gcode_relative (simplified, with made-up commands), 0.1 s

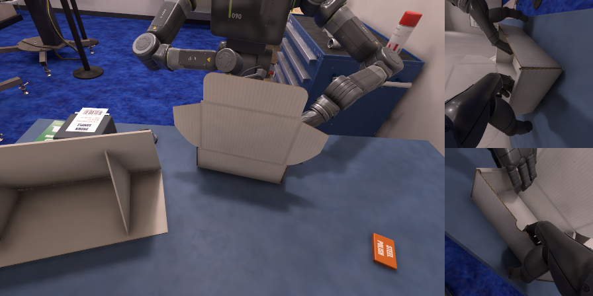R 435 47 19, -4 -1 -100, 93 37 -4, 56, tips 15 11 124, 21 82 125, 4 82 125, -13 84 122, -27 85 109. L 531 215 56, 65 1 -76, -2 100 0, 69, tips 15 -6 124, 21 -91 125, 4 -89 125, -13 -90 122, -28 -90 109. Base. Camera 1017 109 503, -72 -11 -69, -23 97 8

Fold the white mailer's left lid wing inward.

T1 G91 G1 X0.0 Y0.0 Z0.0 A0.0 B0.0 C0.0 S58.7
T1 M100 (middle) -0.8 1.1 0.5
T2 G91 G1 X-1.5 Y5.4 Z15.8 A-2.4 B3.2 C1.4 S96.0
T2 M100 (thumb) -0.6 5.1 -0.8
T2 M100 (middle) 0.5 -5.1 0.0
T2 M100 (ring) 0.0 -2.5 0.1
T2 M100 (little) -0.5 -3.9 -2.9
